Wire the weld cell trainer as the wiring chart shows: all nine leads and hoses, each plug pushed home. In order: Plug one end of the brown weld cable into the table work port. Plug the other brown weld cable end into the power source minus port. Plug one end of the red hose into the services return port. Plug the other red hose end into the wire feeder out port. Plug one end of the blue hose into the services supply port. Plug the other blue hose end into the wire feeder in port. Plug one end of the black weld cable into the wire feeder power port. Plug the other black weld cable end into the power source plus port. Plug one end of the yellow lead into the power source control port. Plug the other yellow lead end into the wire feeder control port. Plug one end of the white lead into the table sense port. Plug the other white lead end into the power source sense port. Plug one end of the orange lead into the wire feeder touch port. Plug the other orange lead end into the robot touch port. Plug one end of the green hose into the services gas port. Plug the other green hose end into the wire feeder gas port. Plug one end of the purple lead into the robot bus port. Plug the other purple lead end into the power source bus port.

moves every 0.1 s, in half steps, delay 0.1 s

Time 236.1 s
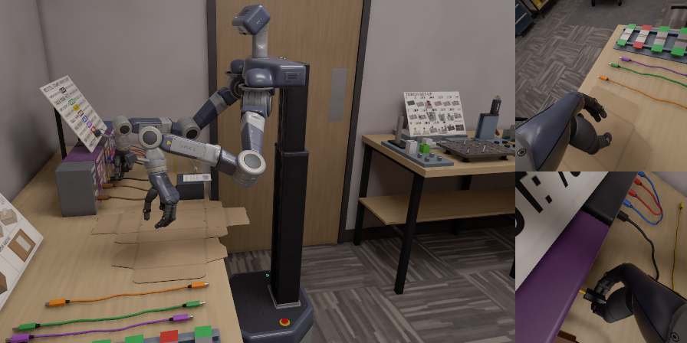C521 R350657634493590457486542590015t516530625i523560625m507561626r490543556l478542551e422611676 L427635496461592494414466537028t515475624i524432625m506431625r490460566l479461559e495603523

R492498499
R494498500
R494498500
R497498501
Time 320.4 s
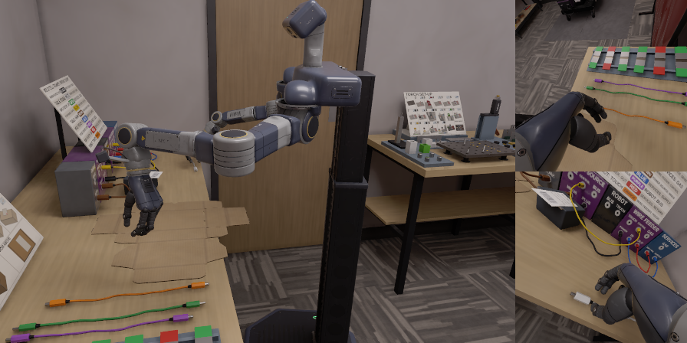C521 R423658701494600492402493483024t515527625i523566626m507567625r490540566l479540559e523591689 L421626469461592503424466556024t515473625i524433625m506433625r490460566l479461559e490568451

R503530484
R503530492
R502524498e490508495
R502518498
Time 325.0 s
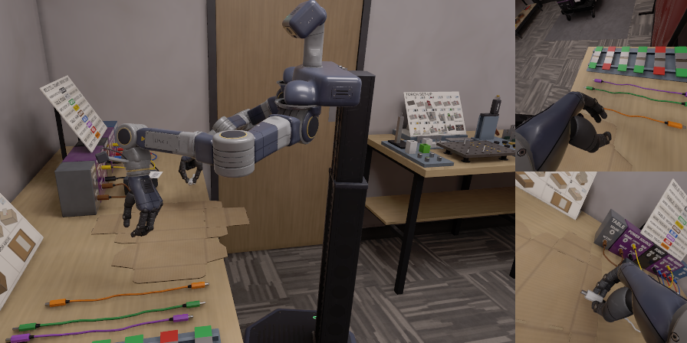C521 R438638585492599493400492504010t515532625i524556626m507558625r490543556l478542550e485599664 L421626468461592504424466556024t515473625i524433625m506433625r490460566l479461559e490568451

hold
hold
hold
hold
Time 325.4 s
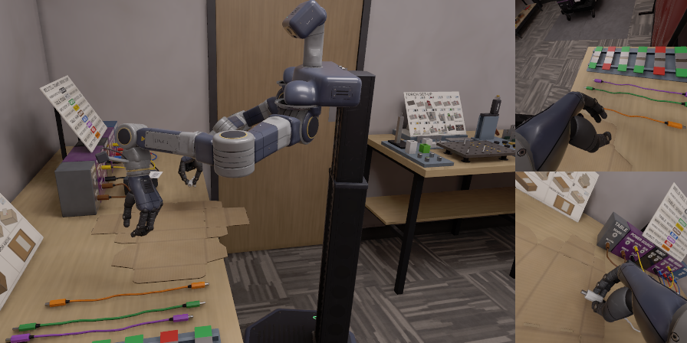C521 R439637580492599493400492505010t515532625i524556626m507558625r490543556l478542550e481600659 L421626468461592504424466556024t515473625i524433625m506433625r490460566l479461559e490568451

hold
B502501500
B510503500
B521506500
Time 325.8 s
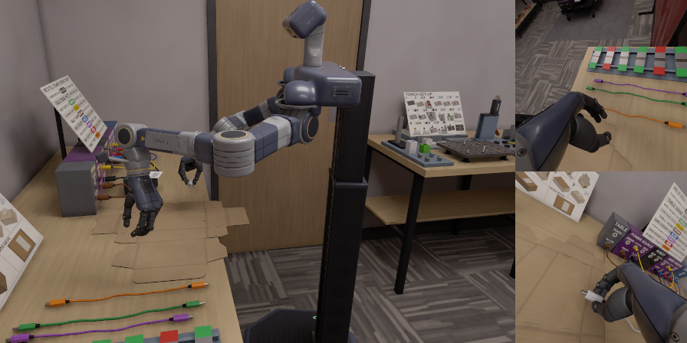C521 R439637580492599493400492505010t515532625i524556626m507558625r490543556l478542550e481600659 L421626468461592504424466556024t515473625i524433625m506433625r490460566l479461559e489568451

B532510501
B540513501
B546515501
B549515501
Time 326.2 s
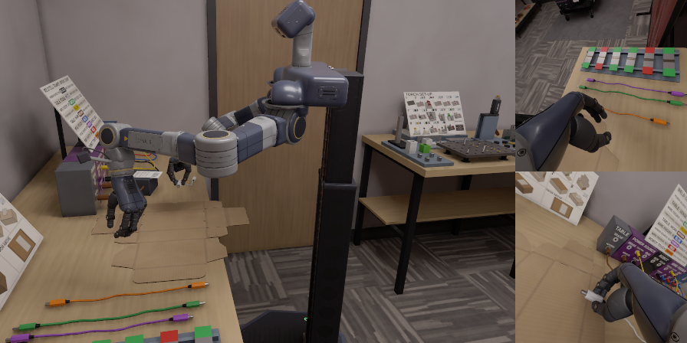C521 R426637577492599493400492505010t515532625i524556626m507558625r490543556l478542550e468600656 L409626465461592503424465555024t515473625i524433625m506433625r490460566l479461559e476568448

Rt503522492i498488495 B548515501
B543514501
B536512501
B527508500
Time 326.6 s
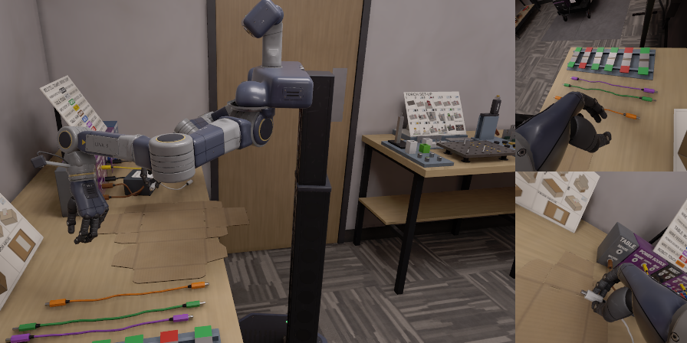C521 R404637570492599493400493504010t516532625i525556626m507558625r490543556l478542550e446600650 L387626459461592503424466555024t515473625i524433625m506433625r490460566l479461559e456568442

B517505500
hold
hold
hold
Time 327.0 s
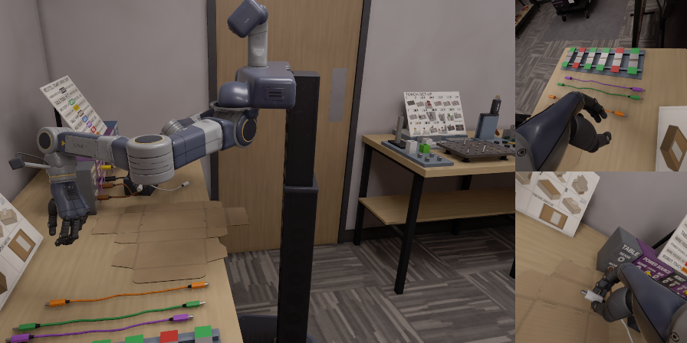C521 R396637568492599493400493504010t516532625i525556626m507558625r490543556l478542550e438600648 L379626456461592503424466555024t515473625i524433625m506433625r490460566l479461559e448568439

hold
hold
hold
hold
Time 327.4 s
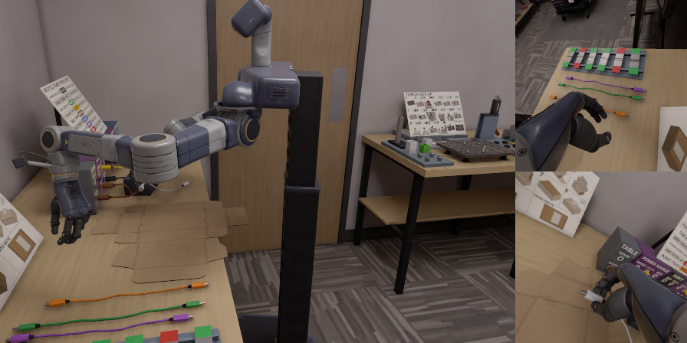C521 R397637568492599493400492504010t516532625i525556626m507558625r490543556l478542550e438600648 L380626456461592503424465555024t515473625i524433625m506433625r490460566l479461559e448568440

hold
hold
hold
hold
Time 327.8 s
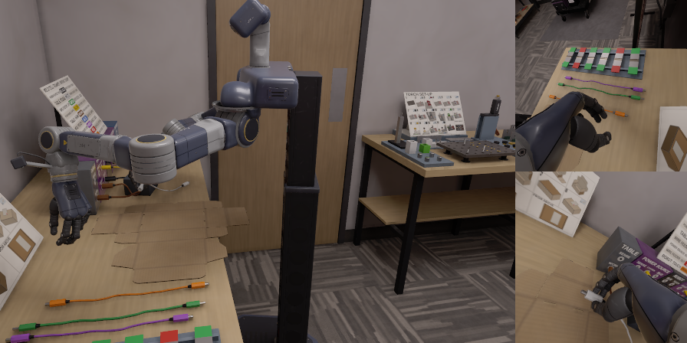C521 R397637568492599493400492504010t516532625i525556626m507558625r490543556l478542550e438600648 L380626456461592503424466555024t515473625i524433625m506433625r490460566l479461559e448568440

R495498514501516494500
R488496527499534488500t504522492
R483494537496550482500
R478492546494562477500e486504477
